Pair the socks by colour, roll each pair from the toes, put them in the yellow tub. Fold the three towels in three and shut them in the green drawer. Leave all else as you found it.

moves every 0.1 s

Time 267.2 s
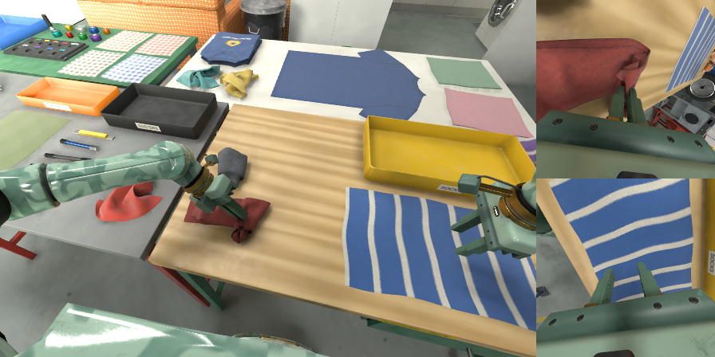C552 R597611297494600506529496596040e637546232 L486631321564574480571433477007e392571294 E510552

L496506501498498495500
hold
hold
hold
hold
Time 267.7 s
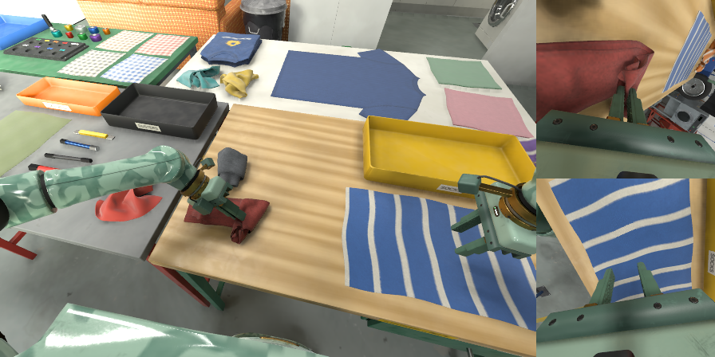C552 R597611297494600506529496596040e637546232 L484632322567571479568430479007e391573292 E510552

L500500499500500499500
L501499499500500499519
L504496499
L506494498
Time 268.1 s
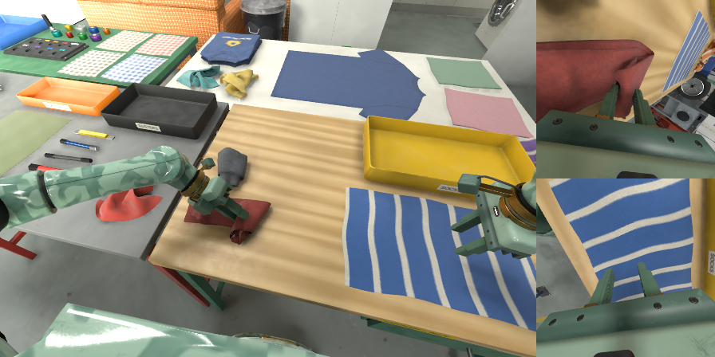C552 R597611297494600506529496596040e637546232 L485632321568570479567429479026e391573292 E510552

L504496498
hold
hold
hold
hold
